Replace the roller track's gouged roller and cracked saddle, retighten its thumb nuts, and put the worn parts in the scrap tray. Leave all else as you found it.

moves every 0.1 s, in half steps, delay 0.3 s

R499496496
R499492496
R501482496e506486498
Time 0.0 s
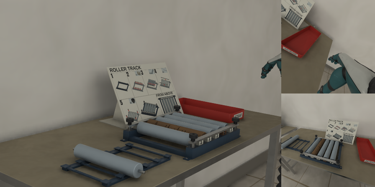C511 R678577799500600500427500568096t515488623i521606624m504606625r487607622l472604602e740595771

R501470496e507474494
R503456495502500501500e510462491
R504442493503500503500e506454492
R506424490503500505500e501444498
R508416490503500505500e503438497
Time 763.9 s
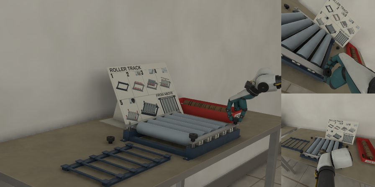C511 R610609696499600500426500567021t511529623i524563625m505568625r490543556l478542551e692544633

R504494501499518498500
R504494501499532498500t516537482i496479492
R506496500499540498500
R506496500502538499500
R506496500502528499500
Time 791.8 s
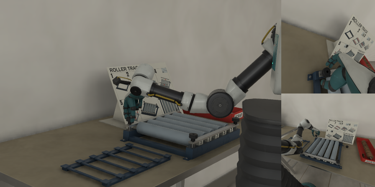C511 R495608674500600499463501593047t515515624i524577625m506578625r490540563l478539556e578579624

R502496499500410500500
R501496498500410500500l501500501
R501496498500410500500
R501496498498412501500
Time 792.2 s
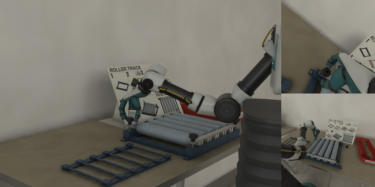C511 R495609674500600500418500558047t515515624i524577625m506578625r490540566l478539558e586583631

R502496499498412501500
R502496499498410501500
R501496498500410500500
R501496498500410500500
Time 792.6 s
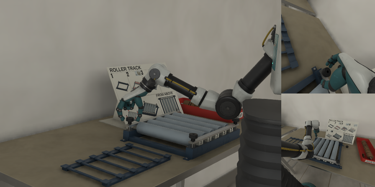C511 R495609674500600501400500502047t515515624i524577625m506578625r490540566l479539559e589581643

R502496499499412498500
R502496499498414499500
R501494498498422501500
R503494497500436500500
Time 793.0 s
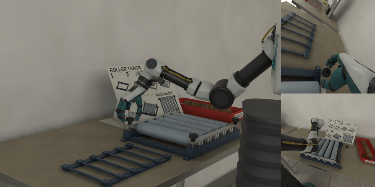C511 R495609674500600501415500447047t515515624i524577625m506578625r490540566l479539559e584573652

R503494495500456500500
R503494495500476500500
hold
hold
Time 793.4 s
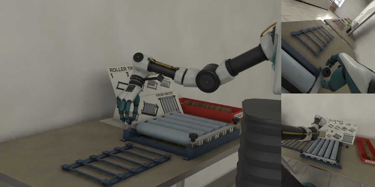C511 R495609674500600500452500412047t515515624i524577625m506578625r490540566l479539559e570558654

R504496499
Rt500504500i500497500m500497500
Rt500505500i500496500m500495500
Ri500496500m500495500
